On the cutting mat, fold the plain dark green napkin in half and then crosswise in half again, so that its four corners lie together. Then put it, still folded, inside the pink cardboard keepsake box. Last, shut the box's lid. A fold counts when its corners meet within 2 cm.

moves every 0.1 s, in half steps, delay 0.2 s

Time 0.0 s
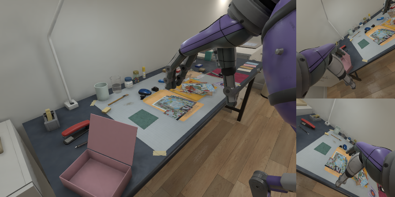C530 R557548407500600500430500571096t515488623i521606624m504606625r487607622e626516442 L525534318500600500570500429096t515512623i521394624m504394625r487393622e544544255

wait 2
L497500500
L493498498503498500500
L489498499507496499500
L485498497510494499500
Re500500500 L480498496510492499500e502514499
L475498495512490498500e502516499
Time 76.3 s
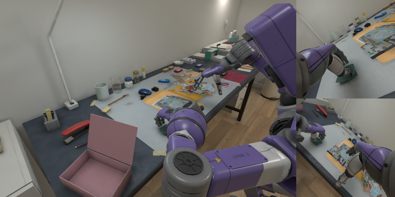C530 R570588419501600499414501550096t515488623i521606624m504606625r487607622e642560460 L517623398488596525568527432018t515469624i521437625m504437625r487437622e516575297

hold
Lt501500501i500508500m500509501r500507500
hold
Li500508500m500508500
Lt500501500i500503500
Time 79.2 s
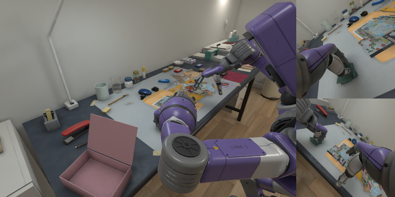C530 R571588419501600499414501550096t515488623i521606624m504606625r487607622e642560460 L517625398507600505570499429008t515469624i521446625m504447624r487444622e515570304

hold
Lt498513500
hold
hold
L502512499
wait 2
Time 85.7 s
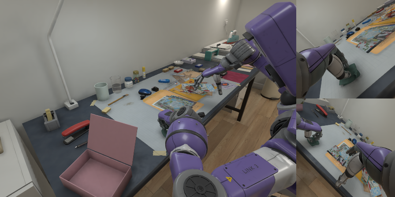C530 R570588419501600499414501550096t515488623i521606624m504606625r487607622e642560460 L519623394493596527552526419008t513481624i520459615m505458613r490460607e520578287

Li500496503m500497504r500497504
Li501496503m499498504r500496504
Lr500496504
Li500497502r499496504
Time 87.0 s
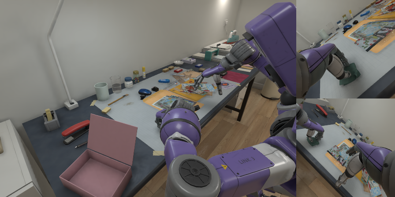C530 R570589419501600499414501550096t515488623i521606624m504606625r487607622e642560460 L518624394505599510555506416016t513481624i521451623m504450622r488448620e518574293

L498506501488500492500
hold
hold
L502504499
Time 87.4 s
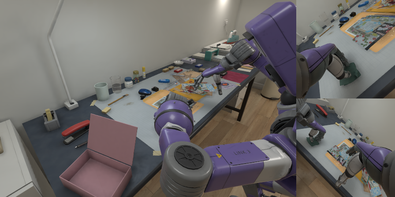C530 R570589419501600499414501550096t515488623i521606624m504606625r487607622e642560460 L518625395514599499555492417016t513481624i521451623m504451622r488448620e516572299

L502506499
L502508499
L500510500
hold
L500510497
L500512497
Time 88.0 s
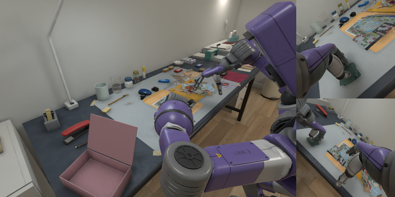C530 R571588419501600499414501550096t515488623i521606624m504606625r487607622e642560460 L518625395513599499555492417016t513482624i521451623m504452621r488448620e516572299

hold
hold
hold
Lt500505500
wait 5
Lm500498501
hold
hold
L502488499500502500500
L502476499499506498500
L502472499500514500500
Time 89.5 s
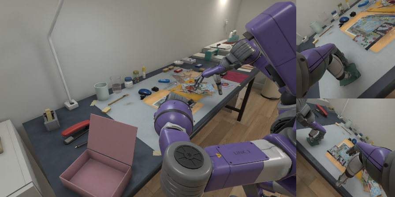C530 R571588419501600499414501550096t515488623i521606624m504606625r487607622e642560460 L518625395513599499555491417017t513483624i521451623m504452621r488448620e516572300

L503474500500524500500
L503474500500530500500
L503480500500524500500
L503490500500512500500
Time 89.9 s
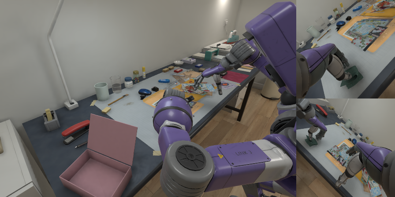C530 R570588419501600499414501550096t515488623i521606624m504606625r487607622e642560460 L519620394513599497546491412021t513486624i521451623m504450622r488448620e516571299

hold
L500500500
hold
Lt501493501i500494502m500493502r500494501
L498488501503490500500t502485500i500484502m500485503r500489502
L497472503504478502500i500485502m500486503r500489501
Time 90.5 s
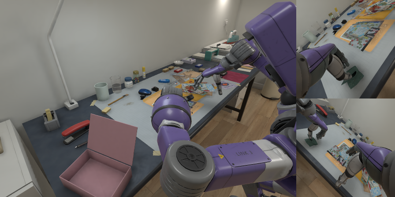C530 R570588419501600499414501550096t515488623i521606624m504606625r487607622e642560460 L519618394513599495536491407021t513487624i521451623m504450622r488448620e517570299

L497470505505470503500r500492501e498500504
L497482505503464503500
L497494505501462502500
L497496505503462503500
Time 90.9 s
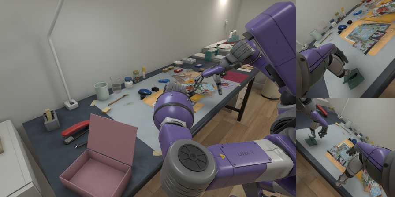C530 R570588419501600499414501550096t515488623i521606624m504606625r487607622e642560460 L518613395512599500548494412022t515473624i521436625m504436625r487436621e517570299

L498498507503462503500
L498500507503462503500
L497500505500462503500
L497500505500462503500
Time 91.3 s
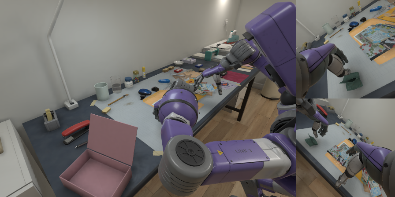C530 R570588419501600499414501550096t515488623i521606624m504606625r487607622e642560460 L518612396510599504571496429022t515472624i521435625m504435625r487435622e516569302

L498500507500462503500
L500502506500462503500e498484538
L498502504500462503500
L498502504501462502500
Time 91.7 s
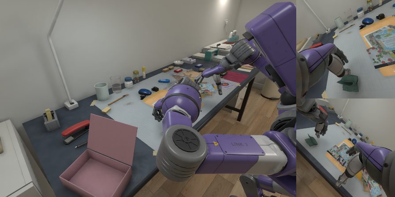C530 R570588419501600500414501550096t515488623i521606624m504606625r487607622e642560460 L517612398507600507586498449022t515472624i521435625m504435625r487435622e515567309

L501504504501462502500
L501504504500462503500
L503504503498462501500e504488544
L501506502498462501500
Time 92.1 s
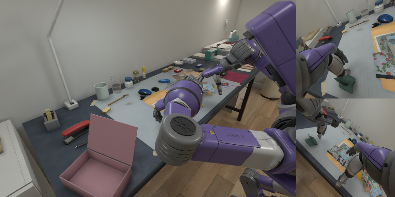C530 R570589419501600499414501550096t515488623i521606624m504606625r487607622e643559460 L517613399503600509598499478022t515472624i521435625m504435625r487435622e515565317

L501506502500460500500e507482539
L503508500500462500500
L503506500500462500500
L503508500499462498500
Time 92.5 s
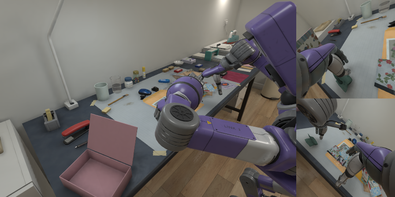C530 R570589419501600499414501550096t515488623i521606624m504606625r487607622e642560460 L517614399500600509600500506022t515472624i521435625m504435625r487435622e516562326

L503506503499462498500e508498540
L503506503498464501500
L501504502498474501500
L500504500500488500500
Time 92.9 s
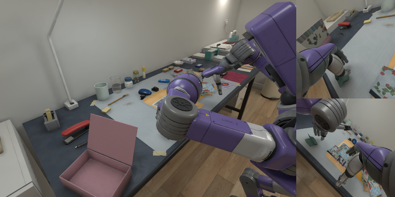C530 R570589419501600500414501550096t515488623i521606624m504606625r487607622e642560460 L517615399498600508594499534022t515472624i521435625m504435625r487435622e517562334

hold
hold
L505506493505500506500
L507512486510500515500
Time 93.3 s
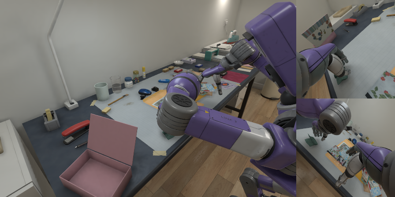C530 R570588419501600500414501550096t515488623i521606624m504606625r487607622e642560460 L517616399496600508589500545022t515472624i521435625m504435625r487435622e518562337

L510514484513500518500
L510512484511500517500
L510512484509500513500
L510514484506502513500
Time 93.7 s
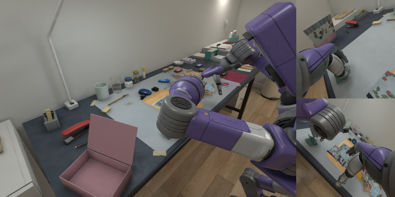C530 R570588419501600499414501550096t515488623i521606624m504606625r487607622e642560460 L518618397488598514589505545022t515472624i521435625m504435625r487435622e517563335

L508516488e499502498
L507518489500500503500e499502498
L504514492
L502514493
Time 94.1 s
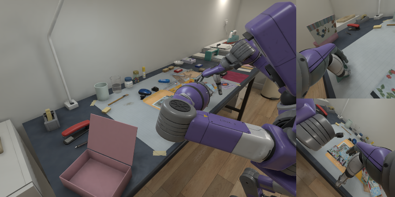C530 R570588419501600499414501550096t515488623i521606624m504606625r487607622e642560460 L520621394479596519589510545022t515472624i521435625m504435625r487435622e516564334

hold
hold
L500500500
hold
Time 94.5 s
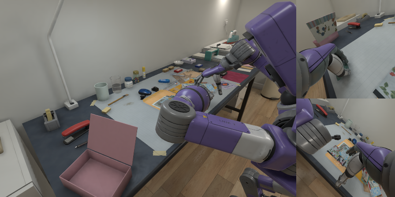C530 R570589419501600499414501550096t515488623i521606624m504606625r487607622e642560460 L520623393479596518589511545022t515472624i521435625m504435625r487435622e516565333

L500500500502500499500
L499498498507506489500
L499498496509512482500
L500498494505514488500
L504502499500512497500
L504506502495508510500
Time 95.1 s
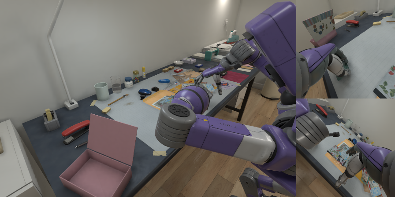C530 R570588419501600499414501550096t515488623i521606624m504606625r487607622e642560460 L521623393487596523591503541022t515472624i521435625m504435625r487435622e515566328

L504510502493504516500
L503506500496500514500
hold
L500502500500500500500
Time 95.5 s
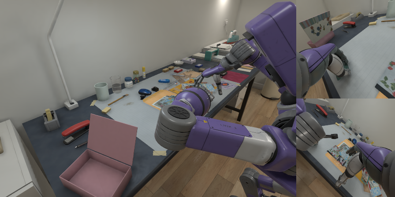C530 R570588419501600499414501550096t515488623i521606624m504606625r487607622e642560460 L521624393484596521593508535022t515472624i521435625m504435625r488435622e515566329

hold
L500502500r500499500
L500502500500500500500
L501506502497500505500
L501508502496502511500
